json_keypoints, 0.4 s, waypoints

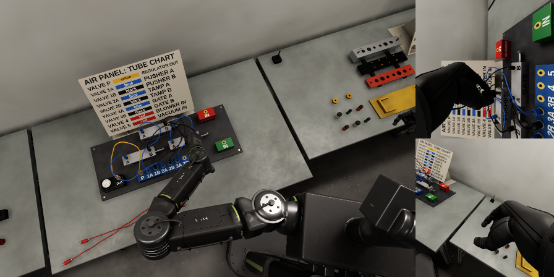R 432 -219 381, -24 35 -91, 82 57 0, 15, tips 13 20 105, 13 58 105, 6 37 62, -8 34 55, -18 33 50. L 311 503 196, 8 57 -82, -99 12 -1, 4, tips 12 -26 105, 14 -48 106, 6 -38 53, -8 -36 47, -18 -35 43. Base. Camera -24 353 1220, 34 7 -94, 18 -98 -1
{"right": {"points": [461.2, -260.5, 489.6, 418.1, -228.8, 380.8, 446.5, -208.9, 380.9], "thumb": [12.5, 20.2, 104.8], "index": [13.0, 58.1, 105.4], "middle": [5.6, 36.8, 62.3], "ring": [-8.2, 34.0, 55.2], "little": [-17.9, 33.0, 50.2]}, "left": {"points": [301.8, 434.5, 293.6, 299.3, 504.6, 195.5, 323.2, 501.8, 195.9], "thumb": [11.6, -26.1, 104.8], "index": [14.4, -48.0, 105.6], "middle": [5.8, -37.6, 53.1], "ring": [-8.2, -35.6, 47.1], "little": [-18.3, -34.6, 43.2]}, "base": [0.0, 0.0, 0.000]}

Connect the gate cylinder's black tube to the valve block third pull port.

{"right": {"points": [461.6, -260.2, 489.3, 418.6, -228.5, 380.5, 446.7, -208.7, 380.6], "thumb": [12.6, 21.0, 104.8], "middle": [5.5, 36.9, 62.4], "ring": [-8.3, 34.2, 55.1], "little": [-17.9, 33.1, 50.0]}, "left": {"points": [266.4, 442.3, 197.9, 278.0, 526.3, 112.5, 297.4, 521.2, 112.4], "thumb": [14.6, -35.3, 102.7], "index": [15.3, -37.9, 102.2], "middle": [5.8, -37.6, 54.1], "ring": [-8.2, -36.5, 47.3], "little": [-18.3, -34.6, 44.1]}, "base": [-0.1, 0.0, 0.000]}
